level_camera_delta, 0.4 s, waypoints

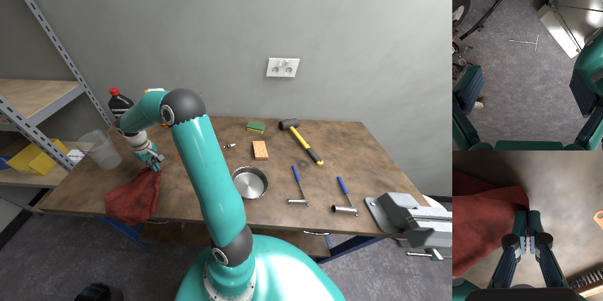R -306 556 426, 4 100 4, 49 -5 87, 2. L -354 399 -275, 0 100 0, 75 0 66, 96. Camera 595, 0 73 69, 100 0 0

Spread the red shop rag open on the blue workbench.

R554499512518525488498 L500500500
